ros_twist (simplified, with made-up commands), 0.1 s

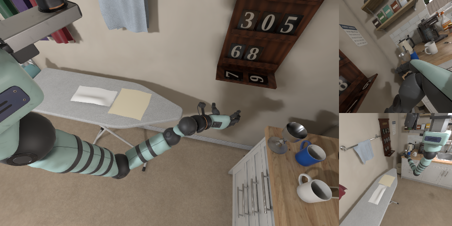R 558 -343 191, 94 6 -34, 7 -100 0, 96, tips 15 -12 123, 26 105 124, 5 106 125, -16 107 122, -39 101 104. Base. Camera 24 -354 823, 49 29 -82, 52 -86 0

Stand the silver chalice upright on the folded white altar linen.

twist: {linear: {x: 0.000, y: 0.000, z: 0.000}, angular: {x: 0.00, y: 0.00, z: 0.00}}
gripper: {position: 0.096}
thumb: {thumb_x: 0.000, thumb_y: 0.000, thumb_z: 0.000}
index: {index_x: 0.000, index_y: 0.000, index_z: 0.000}
middle: {middle_x: 0.000, middle_y: 0.000, middle_z: 0.000}
ring: {ring_x: 0.000, ring_y: 0.000, ring_z: 0.000}
little: {little_x: 0.000, little_y: 0.000, little_z: 0.000}
cmd_vel: {linear: {x: 0.052, y: -0.272}, angular: {z: -0.38}}
